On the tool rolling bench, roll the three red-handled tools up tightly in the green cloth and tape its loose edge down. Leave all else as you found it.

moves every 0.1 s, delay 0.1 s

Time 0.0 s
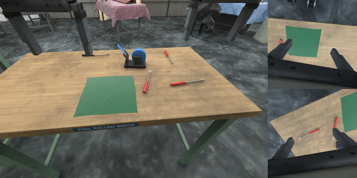C542 R555531333500600500400500503110e602507288 L464532313500600500400500503110e404509288

hold
B504500506
B513500520
B525501537
R498501503 L499501502 B534502551
L498501501 B538502558
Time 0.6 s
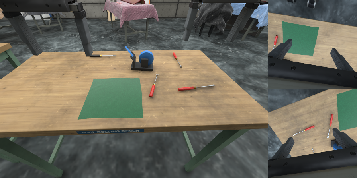C542 R555530333500600500400500503110e602507288 L464532313500600500400500503110e404509288

B537502557
B532501548
B523501534
B510500516
R502499497 L502499499
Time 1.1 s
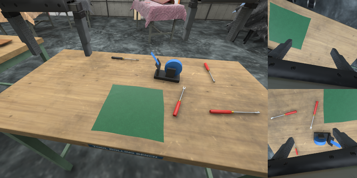C542 R555531333500600500400500503110e602507288 L464532312500600500400500503110e404509288

R502499497
hold
L499501501
hold
hold
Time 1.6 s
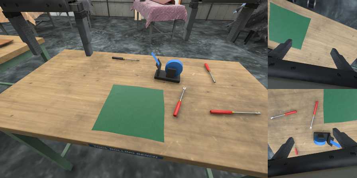C542 R555531333500600500400500503110e602507288 L464532313500600500400500503110e404509288

hold
R515510512503501500490e509498492
R530519523507502499480e516496485
R536521526508503499500e518502486
R534520525509502499490
R532521525509502499500
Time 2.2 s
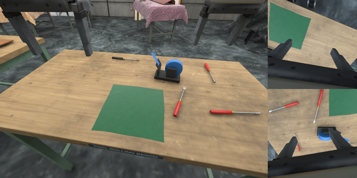C542 R567538343501600510400500506080e609509283 L464532313500600500400500503110e404509288

R531521525508503499490
R529520525508503499500
R528519524509502499490
R527520524509502499500
R525521523508503499496
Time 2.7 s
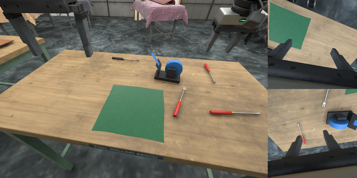C542 R584550356503597525401500511060e614516281 L464532313500600500400500503110e404510288

R523522522507502499500
R521522521506501500496
R520522520505501500500e501508501
R520522519504501499496
R518521518505501499500
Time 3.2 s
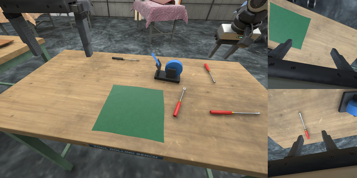C542 R596562369505593536401500514048e615522281 L464532313500600500400500503110e404510288

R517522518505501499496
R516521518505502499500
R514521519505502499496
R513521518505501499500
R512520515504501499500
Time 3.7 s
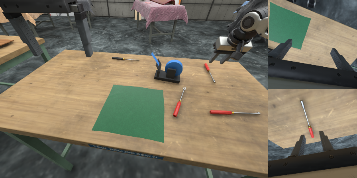C542 R605574379507590544401500517040e613529284 L464532313500600500400500503110e404510288

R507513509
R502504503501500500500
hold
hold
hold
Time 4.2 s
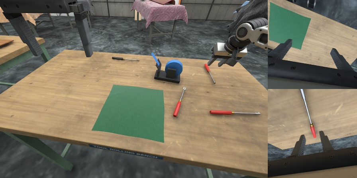C542 R607579382508588546401500517040e613531285 L464532313500600500400500503110e404510288

hold
hold
R495507494500501500503
R490515489500502500496
R491517490
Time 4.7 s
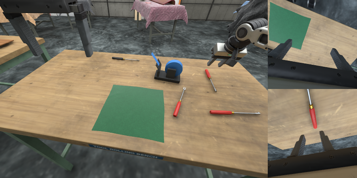C542 R606581380508588546402500518043e614531284 L464532313500600500400500503110e404510288

R494515494500501500495
R498514497500501500500e501502498
R499513500e499501500
R500511501
R500508500
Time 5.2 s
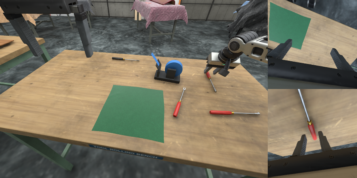C542 R604589378509588546402500520034e615534283 L464532313500600500400500503110e404510288

R501504500
R500501500500500500503
R500500500
R500500500500500500492
hold
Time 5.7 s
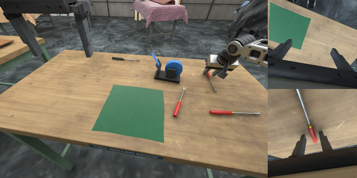C542 R604591378509588546402500520037e615534283 L464532313500600500400500503110e404510288

hold
hold
hold
R500500500500500500492
hold
R500500500500500500492
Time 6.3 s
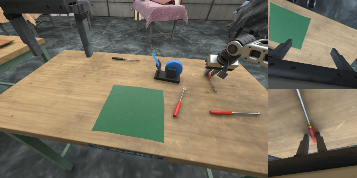C542 R604591378509588546402500520020e615534283 L464532313500600500400500503110e404510288

hold
R500500500500500500494
hold
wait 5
R498488497500498500500
R497477494500495500500
